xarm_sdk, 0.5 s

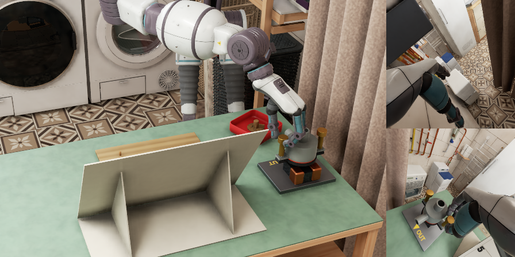R 880 44 141, 0 0 -100, 75 66 0, 22, tips 21 37 153, 34 79 155, 9 79 154. L 573 776 198, 0 0 -100, -100 0 0, 119, tips 21 13 152, 30 -130 154, 6 -130 154. Camera 2231 -367 1035, -84 11 -53, 11 99 2
right.set_servo_cartesian([880.1, 44.2, 141.2, -180.0, 0.1, 131.6])
right.set_gripper_position(156)
right.move_thumb(20.8, 36.8, 153.1)
right.move_index(33.7, 78.8, 154.7)
right.move_middle(9.3, 79.3, 154.4)
left.set_servo_cartesian([572.5, 775.6, 198.1, 180.0, 0.0, -90.0])
left.set_gripper_position(850)
left.move_thumb(21.4, 13.5, 151.9)
left.move_index(30.0, -129.6, 153.6)
left.move_middle(5.8, -130.1, 154.5)

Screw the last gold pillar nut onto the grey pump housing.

right.set_servo_cartesian([878.9, 46.4, 141.2, -179.8, 0.0, 84.5])
right.set_gripper_position(13)
right.move_thumb(24.0, 62.6, 144.8)
right.move_index(32.0, 63.8, 150.4)
right.move_middle(8.6, 65.1, 149.0)
left.set_servo_cartesian([571.8, 775.6, 198.6, 180.0, 0.0, -90.0])
